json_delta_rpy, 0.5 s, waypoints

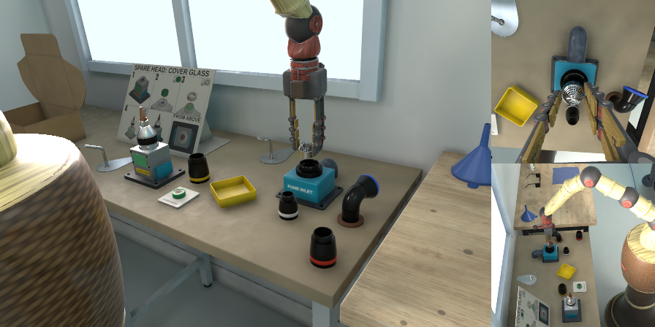R 617 -332 145, 1 -1 -100, -9 -100 1, 42. Base. Camera -232 -583 515, 81 40 -43, 41 -91 -8

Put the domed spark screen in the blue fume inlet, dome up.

{"arm": {"position": {"x": 1.9, "y": -1.0, "z": -2.7}, "grip": 0.20}, "base": {"forward": 0.0, "left": -0.2, "turn_left": 0.0}}
